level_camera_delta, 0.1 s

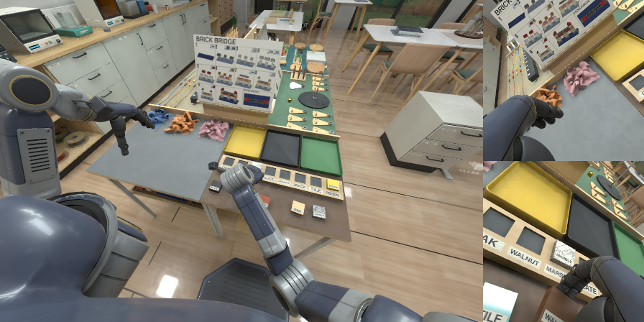R 27 580 343, 0 100 0, 47 0 88, 43, tips 15 18 124, 23 77 126, 6 77 126, -10 41 57, -22 41 52. L -305 330 354, 0 100 0, -26 0 -97, 96, tips 15 12 123, 21 -106 124, 4 -106 125, -13 -107 122, -28 -104 102. Base. Head 15 51. Camera 648, 0 78 62, 100 0 0

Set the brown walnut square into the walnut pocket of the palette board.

R493494538500492500485t501512498i500494499m500493499r499501499l500500500 L500500500
